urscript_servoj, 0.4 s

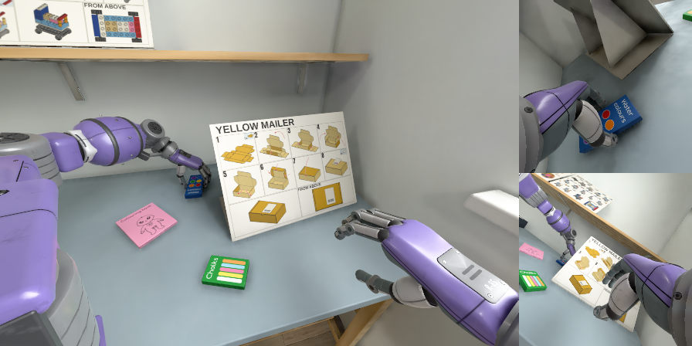R joints 78 34 -43 138 56 -51 11, 408 79 142, 22 60 -77, 26 72 64, 48, tips 15 16 124, 21 78 125, 4 78 125, -13 79 122. L joints 114 99 -89 69 131 -67 -75, 386 605 15, 0 0 -100, -83 56 0, 50, tips 15 -14 124, 21 -79 125, 4 -80 125, -12 -80 121. Torso joints 262. Base. Head 46 31. Camera 191 65 386, 60 61 -52, 72 -70 0
servoj([1.3547, 0.5849, -0.7500, 2.4123, 0.9861, -0.8937, 0.1943]) # right
rq_move(128) # right
set_thumb([0.015, 0.016, 0.124]) # right
set_index([0.021, 0.078, 0.125]) # right
set_middle([0.004, 0.078, 0.125]) # right
set_ring([-0.013, 0.079, 0.122]) # right
servoj([1.9957, 1.7203, -1.5485, 1.1959, 2.2944, -1.1761, -1.3010]) # left
rq_move(122) # left
set_thumb([0.015, -0.014, 0.124]) # left
set_index([0.021, -0.079, 0.125]) # left
set_middle([0.004, -0.080, 0.125]) # left
set_ring([-0.012, -0.080, 0.121]) # left
set_torso([0.262])
set_base([0.000, 0.000, 0.0000])
set_head([0.7987, 0.5486])

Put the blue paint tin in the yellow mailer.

rq_move(127) # right
set_ring([-0.013, 0.078, 0.122]) # right
servoj([2.0073, 1.7316, -1.4826, 1.2074, 2.2479, -1.2300, -1.2513]) # left
rq_move(162) # left
set_thumb([0.016, -0.032, 0.121]) # left
set_index([0.021, -0.067, 0.123]) # left
set_middle([0.004, -0.075, 0.124]) # left
set_ring([-0.012, -0.079, 0.121]) # left
